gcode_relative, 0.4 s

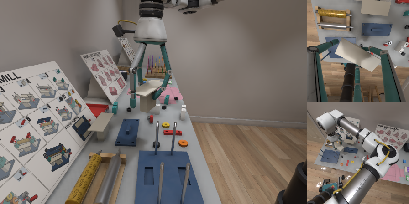R 486 -282 206, 0 0 -100, -75 -67 0, 61, tips 0 -76 199, 16 7 200, -16 7 200. Base. Camera 633 127 364, -34 -86 -38, -93 35 5

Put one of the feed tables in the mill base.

G91 G1 X22.1 Y82.6 Z-20.8 A0.2 B-0.2 C19.3 S46.8
